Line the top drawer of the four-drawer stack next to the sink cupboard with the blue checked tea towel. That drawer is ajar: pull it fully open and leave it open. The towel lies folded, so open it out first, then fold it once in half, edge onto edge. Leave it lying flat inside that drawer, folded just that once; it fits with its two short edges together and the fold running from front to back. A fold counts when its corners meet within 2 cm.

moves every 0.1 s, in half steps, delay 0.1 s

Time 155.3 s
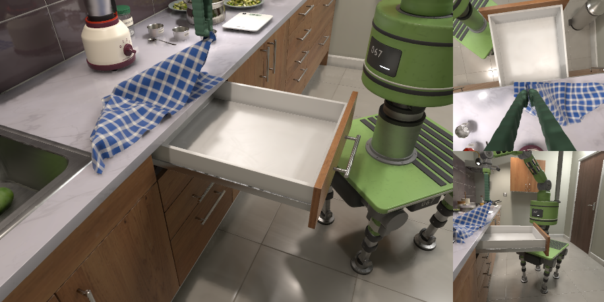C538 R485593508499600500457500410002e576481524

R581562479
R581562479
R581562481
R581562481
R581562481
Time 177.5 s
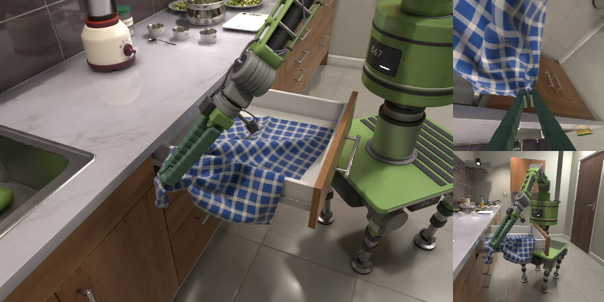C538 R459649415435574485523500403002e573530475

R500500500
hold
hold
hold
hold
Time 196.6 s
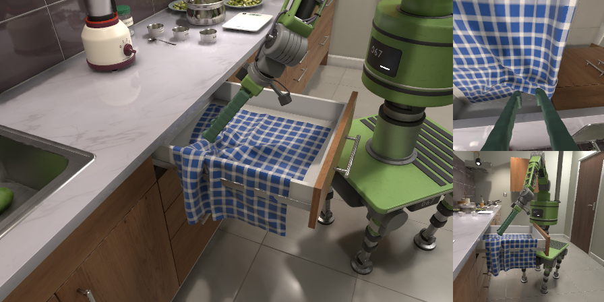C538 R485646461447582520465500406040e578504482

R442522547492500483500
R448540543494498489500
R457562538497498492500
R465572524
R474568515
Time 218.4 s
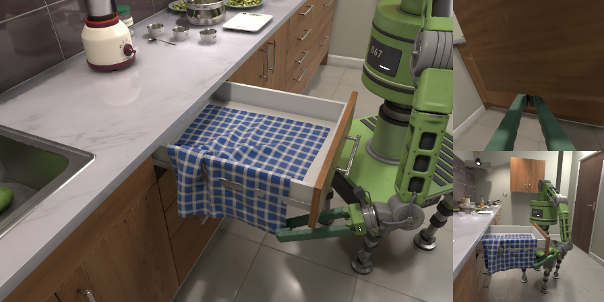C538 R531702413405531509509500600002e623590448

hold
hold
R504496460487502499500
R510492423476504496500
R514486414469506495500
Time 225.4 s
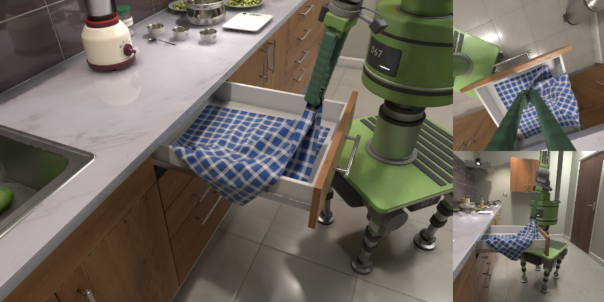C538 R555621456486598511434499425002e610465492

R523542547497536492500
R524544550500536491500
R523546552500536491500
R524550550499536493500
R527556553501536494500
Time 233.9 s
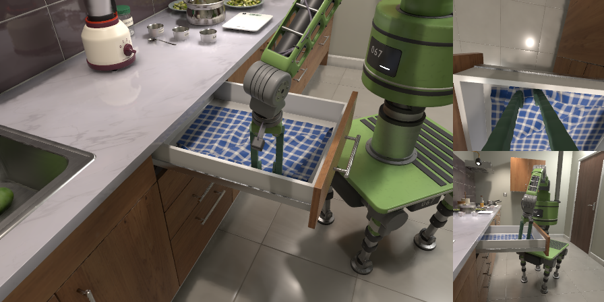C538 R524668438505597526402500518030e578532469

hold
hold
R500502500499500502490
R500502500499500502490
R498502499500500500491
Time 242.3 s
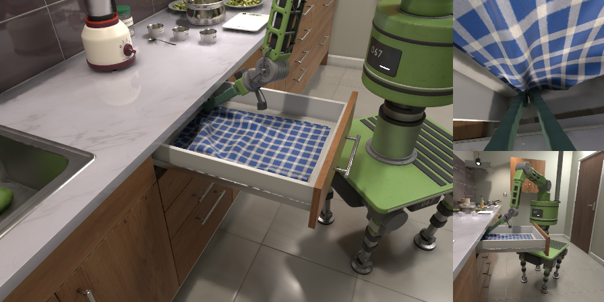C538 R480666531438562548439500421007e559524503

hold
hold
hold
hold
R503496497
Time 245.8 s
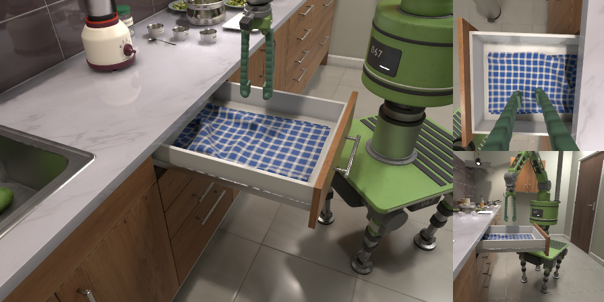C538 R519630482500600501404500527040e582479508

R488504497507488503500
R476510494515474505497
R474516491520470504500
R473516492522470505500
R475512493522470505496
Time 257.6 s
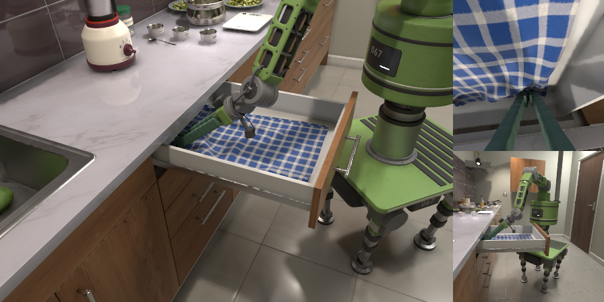C538 R460667478429564528464500407000e566535484

R544438515503506508500
R560436537504510506500
R567458562503514503500
R562478584500516500500
R553494593501518498500
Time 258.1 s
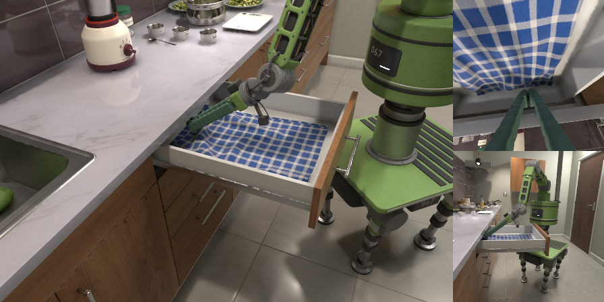C538 R471655486428561533458499409000e570520484

R543508597501518498500
R533518593501516498500
R511532575501510498500
R490546552
R481550529
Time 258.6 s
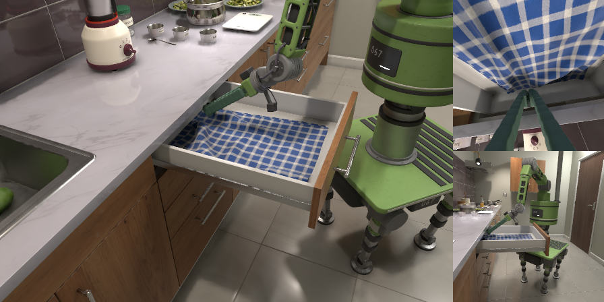C538 R481658509433562541447499415000e566517492

R482540512
R481520488
R481506470500496500500
R480500461500494500500
R481500459498494499500
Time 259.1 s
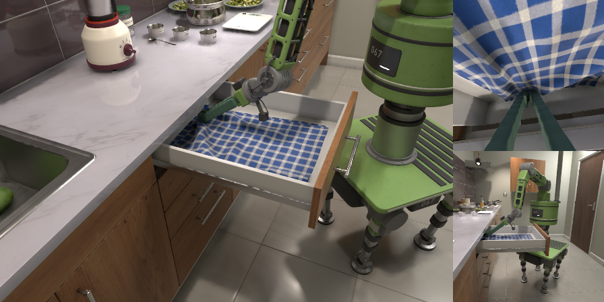C538 R476666510433562541448500415000e563526492

R478500460498496499500
R478500460500494500500
R480500461500494500500
R478500460498494499500
R478500460498494499500
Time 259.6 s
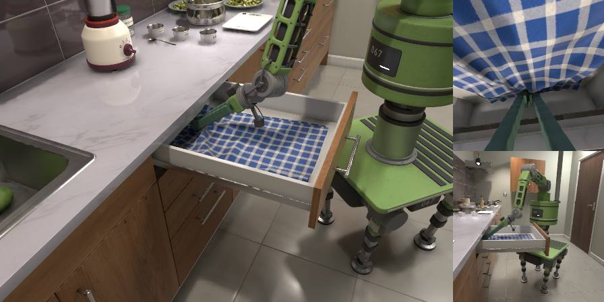C538 R470666499431562538452500413000e565529489

R478500460
R479500458500494500500
R479500458500494500500
R480500461498494499500
R480500461498494499500
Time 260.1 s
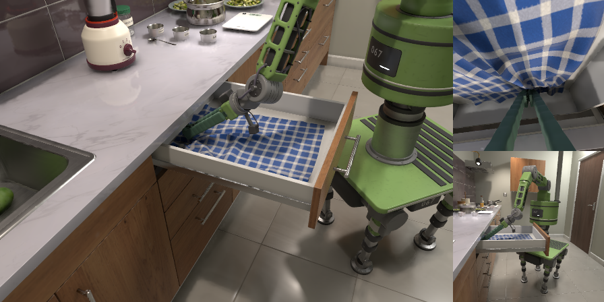C538 R464666488430563535455500410000e566533485

R478500460
R478500460500496500500
R478500460500494500500
R480500461499494502500
R481500459499494502500
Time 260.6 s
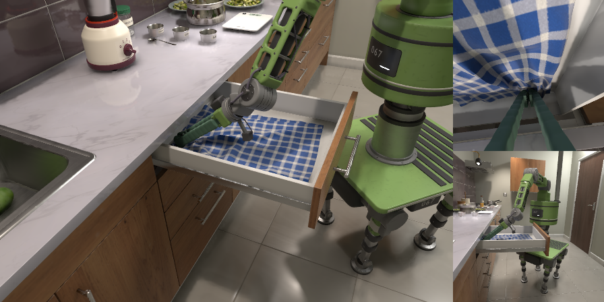C538 R459666477430563532459501409000e567538483

R485496460
R503476473
R526452485498498499500
R554436497498500495500
R572438510496502489510
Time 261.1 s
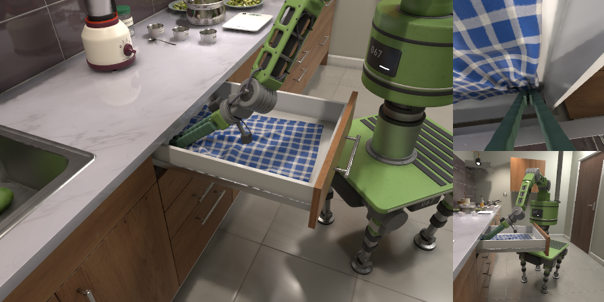C538 R458661469428563530462500408000e569535480

R579446528495506487507
R579454548495510487512
R573470567495512487500
R566484584497514488516
R562490593496516489500
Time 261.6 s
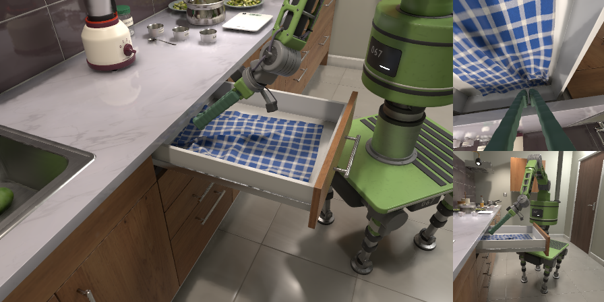C538 R478648478436571529458499409004e575508484

R560492592496516489524
R560492592496516489500
R560494592498516490522
R560492592498516490500
R557494588498514490508
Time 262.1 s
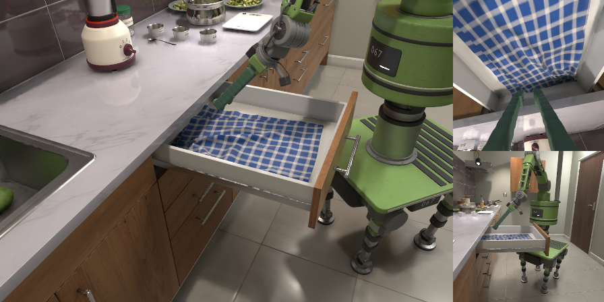C538 R495645502446577533447498415032e576494495

R547502571497512492500
R533510549499508493500
R517508525
hold
hold
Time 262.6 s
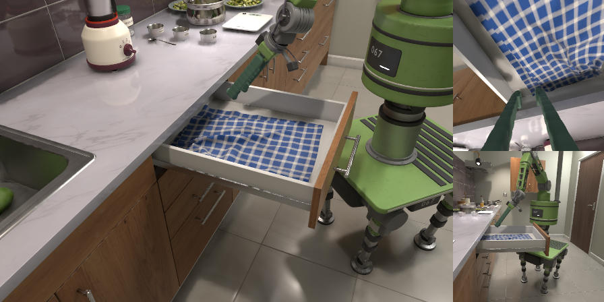C538 R505646518453581535440500420040e576488504

R500502500500502500500
hold
hold
R462518483509494510495
R422538468515486522491
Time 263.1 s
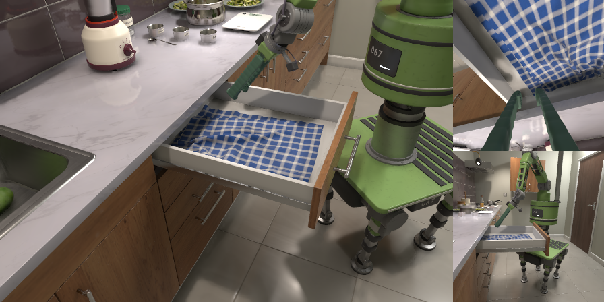C538 R505646519453581535439500421040e576489503

R409550462517484525500
R412546466515484526490
R420544478513486521500
R426546489509488515500
R437542505502492510500
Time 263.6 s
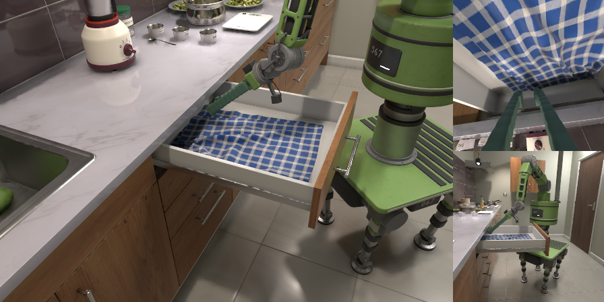C538 R484657511435565539449501414030e567513494

R451536511499494506500
R469530511
R484524506
R495512502
hold
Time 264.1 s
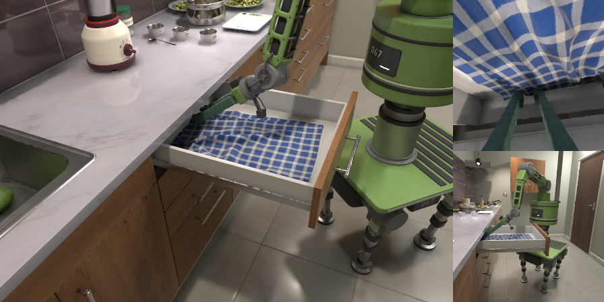C538 R473667513431562538452500412030e562526496

hold
R500500500500500500490
R500500500500500500490
R498502499500500500490
hold
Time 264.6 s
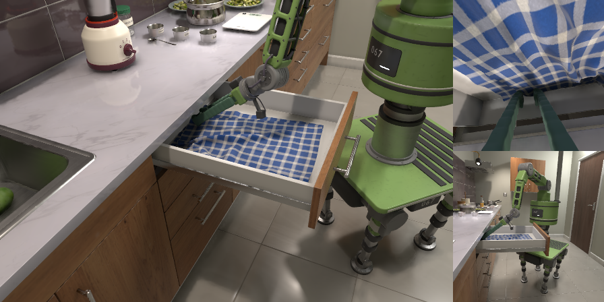C538 R472667513431562538452500412027e561526496

R500500500500500500490
R502500501500500500490
R500500500500500500492
R500500500500500500495
hold
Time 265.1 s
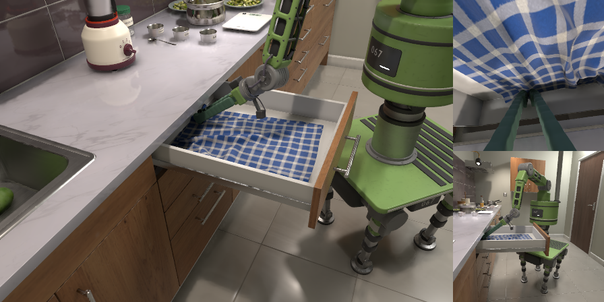C538 R472667513431562538452500412003e561526496

hold
hold
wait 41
R508490508500504500500
R515478515500508500500
R517480525500510500500
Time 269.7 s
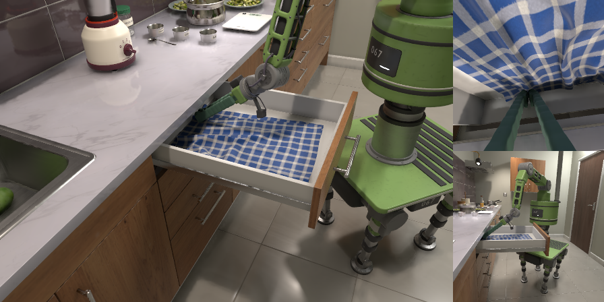C538 R474666514432562539450500413001e562525496

R517492531500512500500
R514500537500512500500
R514500537500512500500
R514506532500512500500
R508512526502508501500
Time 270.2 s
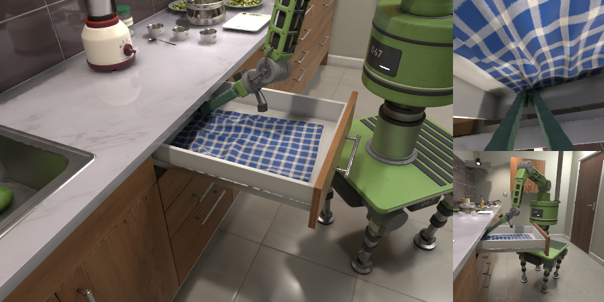C538 R478664523436562545442499419001e562522498

R504516517
R501516512500502500513
R499510506
R499504502
hold
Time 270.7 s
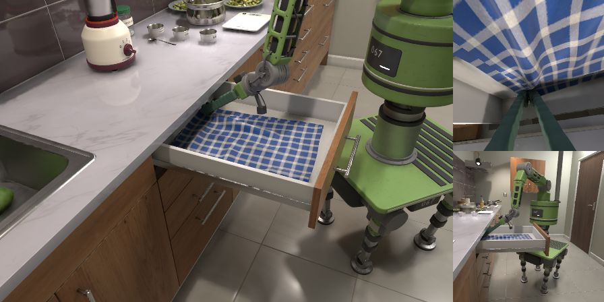C538 R479667526437562547439499420000e560525499

hold
hold
R500502500
hold
R500502500501500498516
R502502505
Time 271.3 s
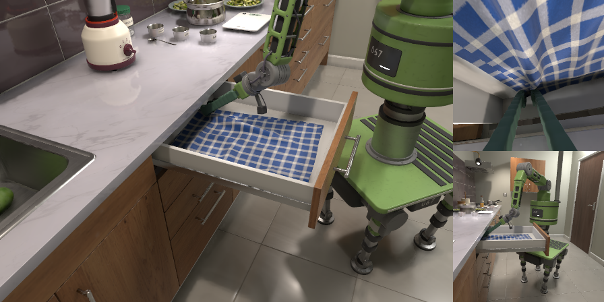C538 R479667526437562548439499421014e560525499

R504502511
R507502514
R505502513
hold
R503500503
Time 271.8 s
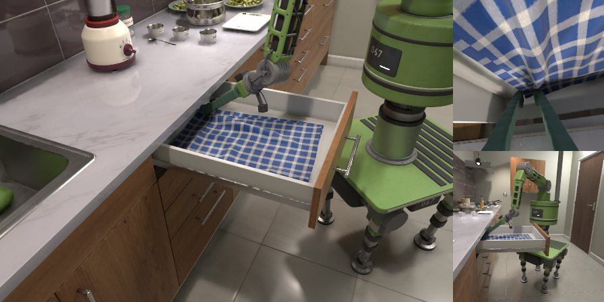C538 R480667529437562548439500420030e560524501

R508484497
R518466488
R539454471497502497500
R558450458494502493503
R566448448492502488500
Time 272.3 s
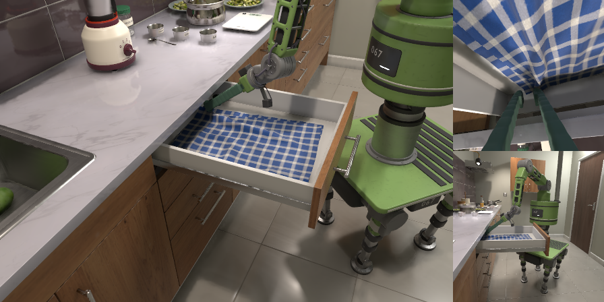C538 R485661526438563547439500421030e563517499

R569450447491502485512
R564450443487500481500
R560452439484496476522
R552456442482494472500
R545462443481494470520
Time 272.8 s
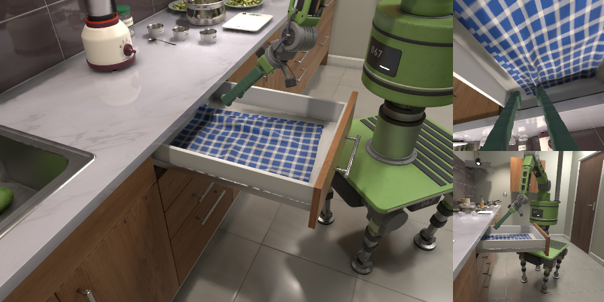C538 R502647511447575539440500420049e576494495

R541462442481492470500
R539462441481492470526
R537462440480492471500
R534464438482492472530
R533464434482492472500
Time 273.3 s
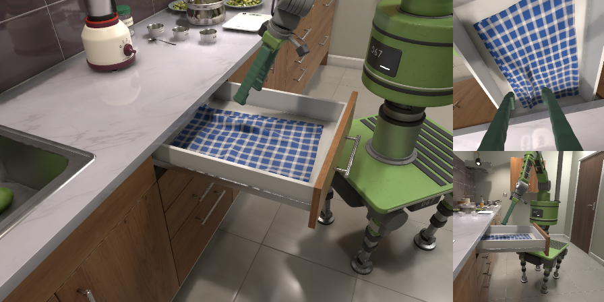C538 R514636496467592522446501416084e586478502

R532464427482490470537
R533464420482490470500
R531464413482490470531
R527474422483490473500
R519488443487492479500
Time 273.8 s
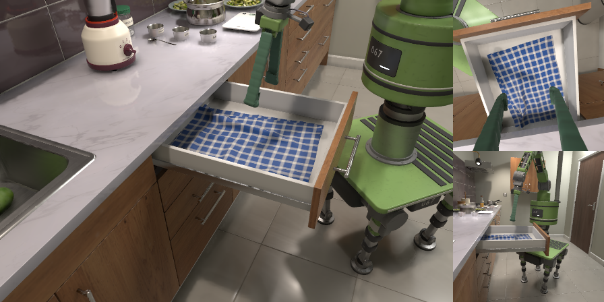C538 R523627476490599506454501411127e590474503

R510498467490496487500
hold
hold
hold
hold
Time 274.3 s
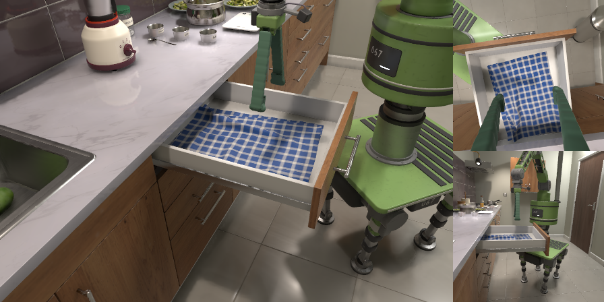C538 R526625468500600500457500410140e588476502

R520518513500494496484
R542534525499488493468
R550542531497486492500
R550538531497486492460
R549538532499486493460
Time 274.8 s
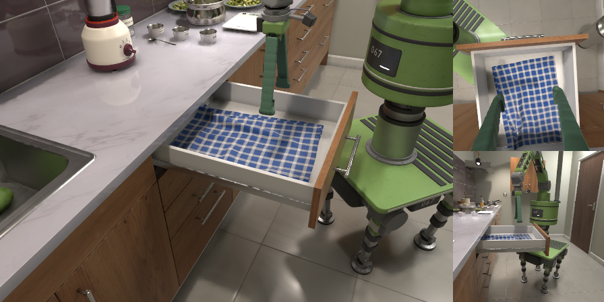C538 R533631472504600499463500407137e587476503

R548540530500486491460
R548540530498486490460
R548540530498486490460
R550540531499486493460
R550540531499486493460
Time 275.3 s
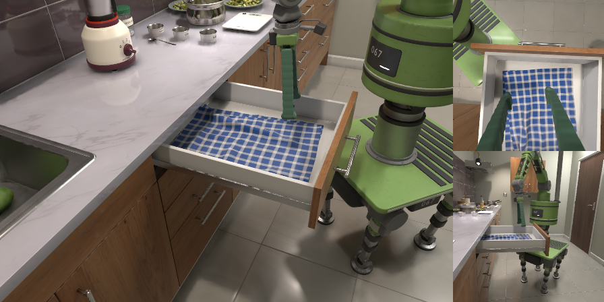C538 R546642481512599498476501403094e584479505

R552542531498486490460
R552546531498486490460
R548554530499490493466
R542560525500492496472
R531562520
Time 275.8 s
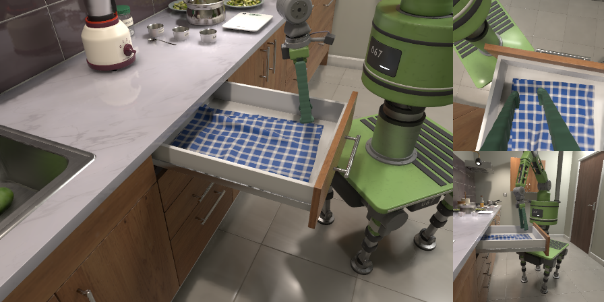C538 R560654489519598498488500401049e578484506

R520560513
R512548507500500500500
R507534503
R512516499
R517504492
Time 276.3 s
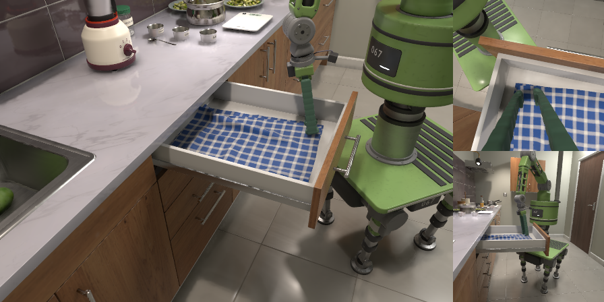C538 R565669493521598498490500400030e572494504

R523502488
R523502488
R522502490
R519496491
R509474495
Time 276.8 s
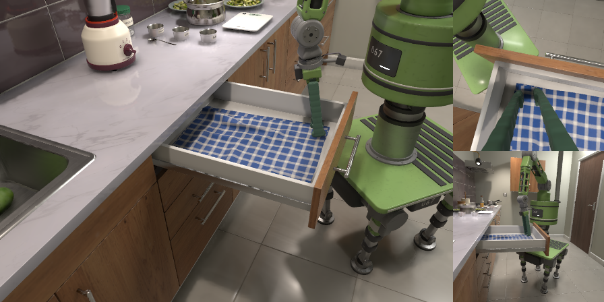C538 R571669490520598498490500400030e573494501

R491448500499504502512
R464434508501512507500
R437436514503518512524
R423440516504522515500
R419444519504524517536
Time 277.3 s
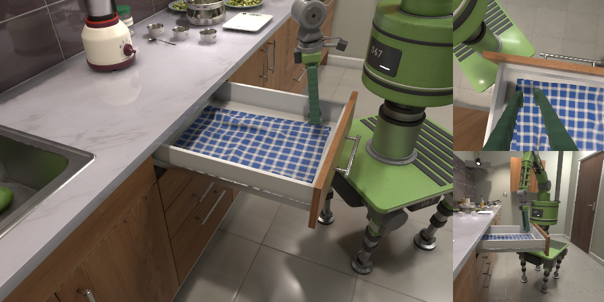C538 R564656491514599498483500401031e580483505

R415448520505524518500
R412452521507522518534
R410458522507518518500
R412466522508514517522
R428482521507510514500
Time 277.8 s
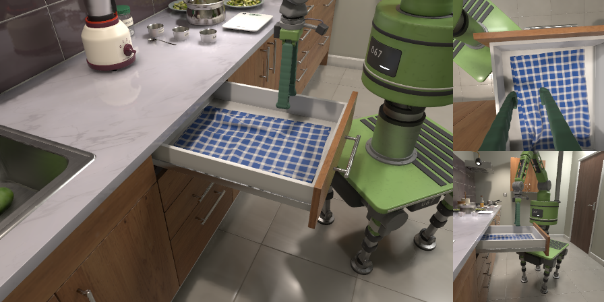C538 R541642497498600500463500407071e585474512

R450496515506508511500
R475502507
hold
hold
hold
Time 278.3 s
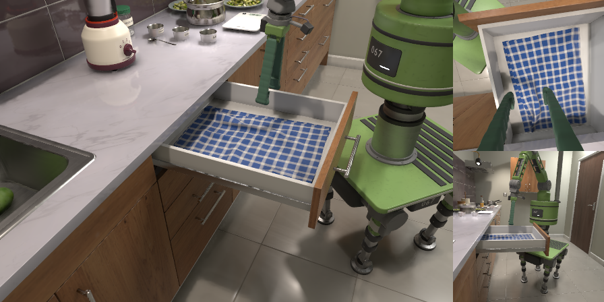C538 R529640500491600504457500410084e584475513

R465518511502496505494
R425538522503492508488
R410548526503490508500
R413546525502490510483
R415544524503490512500
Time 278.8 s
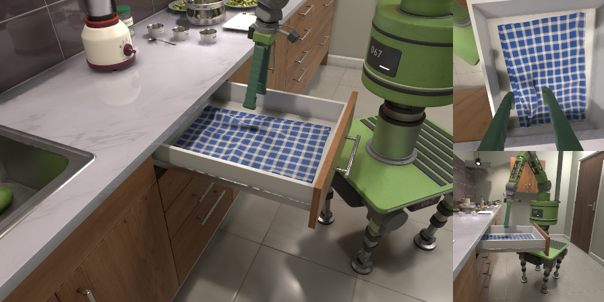C538 R517647503487599506461500408079e576483514

R413546525503490512491
R415546524504492511500
R427546522504492511495
R445550515
R466552509
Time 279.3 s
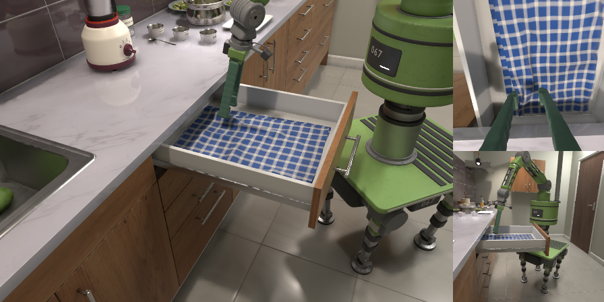C538 R495659510479598507469500405058e565499517

R482542505
R494528504501500503511
R499512506
R502506510499500502523
R503502512
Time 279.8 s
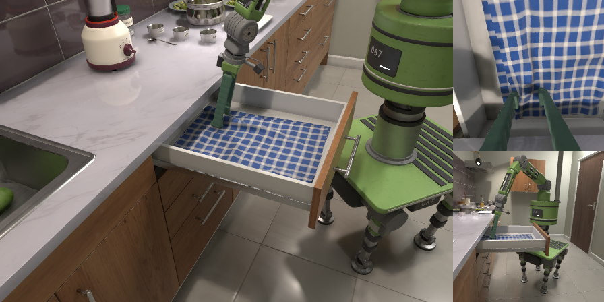C538 R490669511478597508470501405059e560508517

R503502512500500500527
R503504512
R503504512
R503502508
R504496502
